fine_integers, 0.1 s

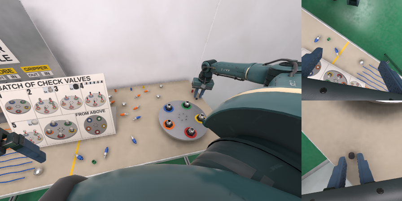R 379 -607 31, 0 1 -100, 70 71 1, 22. L 312 164 266, 0 0 -100, 0 100 0, 110. Base. Head -34 45. Camera 97 -46 533, 59 -40 -70, -56 -83 0
37935,-60717,3146,11971,29045,90,2165,31201,16442,26589,-23,31412,-15,11000,0,0,0,-5988,7796

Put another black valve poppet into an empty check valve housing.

37934,-60718,2946,11973,29040,93,2165,31198,16439,26590,-21,31412,-14,11000,-1,-6,0,-5980,7796
